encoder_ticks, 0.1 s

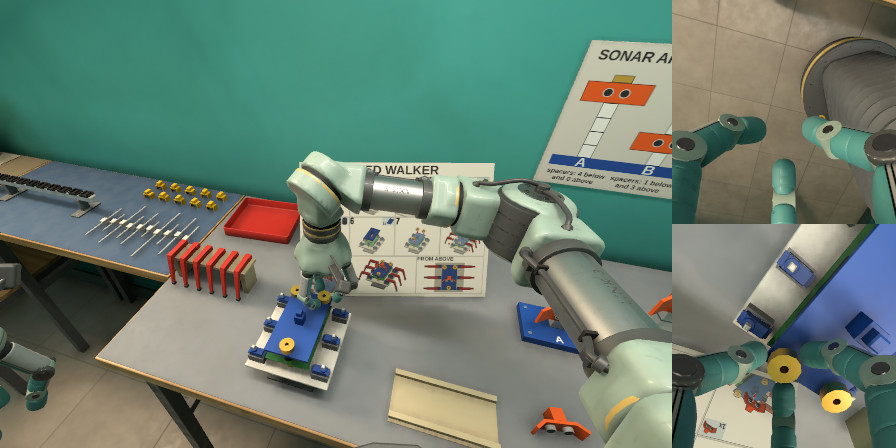R joints 82 25 -82 96 -136 117 143, 507 -90 118, 0 0 -100, 37 93 0, 28, tips 0 -22 147, 19 11 146, -19 11 146. L joints 133 62 -124 134 -103 97 -40, 343 290 225, 0 0 -100, 25 -97 0, 30, tips 0 24 147, 20 -12 146, -20 -11 146. Torso joints 356. Base. Head -13 38. Camera 110 -18 603, 76 -18 -62, -23 -97 0
2981,2329,1113,3137,499,3378,3676,28,0,-22,147,19,11,146,-19,11,146,3556,2751,639,3574,879,3149,1596,30,0,24,147,20,-12,146,-20,-11,146,356,0,0,2048,1897,2480

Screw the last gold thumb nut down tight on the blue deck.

3022,2331,1053,3137,567,3313,3331,28,0,-22,147,19,11,146,-19,11,146,3556,2752,639,3574,878,3149,1597,31,0,24,147,21,-13,147,-20,-11,147,356,0,0,2048,1896,2480
